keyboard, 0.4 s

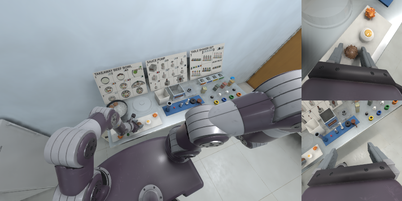R 391 583 265, 7 75 66, 99 -1 -10, 94. L -96 856 354, 42 76 49, 76 0 -65, 53. Base. Camera 884, 0 83 56, 100 0 0

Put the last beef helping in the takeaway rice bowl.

L> x2
